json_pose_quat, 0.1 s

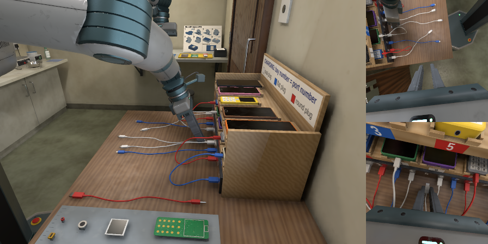R 704 -71 17, 41 -10 -91, -21 -98 1, 15. L 605 229 209, -5 -20 -98, -96 26 0, 24. Camera 524 -717 416, 16 88 -45, 98 -18 0
{"right": {"position": [0.704, -0.071, 0.017], "rotation": [0.026, 0.971, -0.105, 0.213], "gripper": 0.015}, "left": {"position": [0.605, 0.229, 0.209], "rotation": [0.084, 0.604, -0.790, 0.064], "gripper": 0.024}}

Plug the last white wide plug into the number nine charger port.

{"right": {"position": [0.701, -0.070, 0.031], "rotation": [0.023, 0.971, -0.107, 0.212], "gripper": 0.000}, "left": {"rotation": [0.083, 0.604, -0.790, 0.064]}}
